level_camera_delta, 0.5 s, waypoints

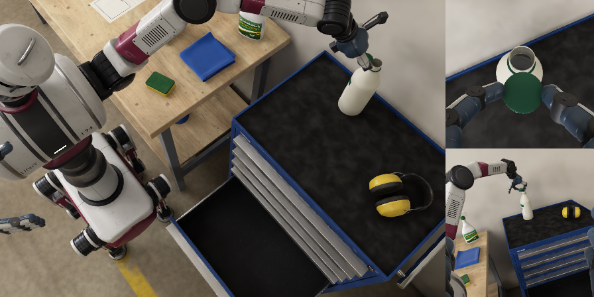R -362 614 207, 87 7 48, 47 12 -87, 126, tips 0 -75 145, 23 74 147, 0 74 147, -23 74 147. L 402 813 653, 61 78 12, 18 1 -98, 33, tips 0 30 145, 23 -88 141, 0 -21 146, -23 -88 141. Camera 2048, 1 91 41, 100 -1 0

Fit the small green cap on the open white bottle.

R500500500 L539505509500500500485t500487497i500500500m500519493r500500500
